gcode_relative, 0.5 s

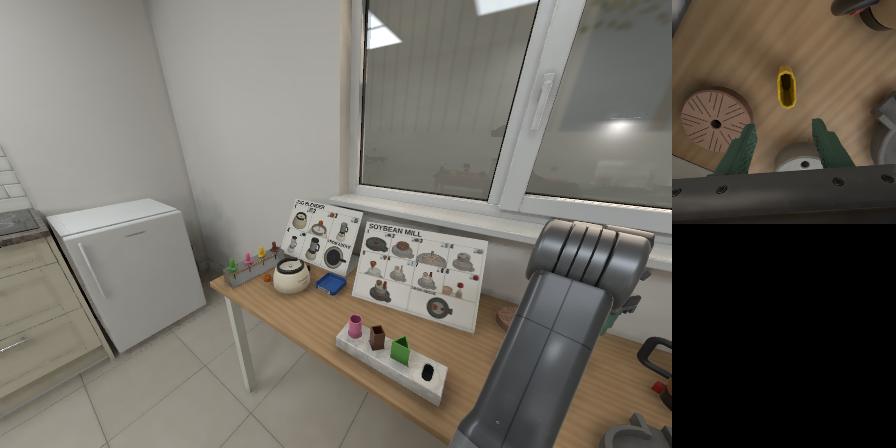R 658 -216 136, -1 0 -100, -70 -72 1, 58. Base. Camera -92 53 595, 76 54 -37, 58 -81 0

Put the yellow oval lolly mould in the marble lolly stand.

G91 G1 X15.7 Y-21.7 Z-19.4 A-0.1 B-0.3 C-2.4 S57.5
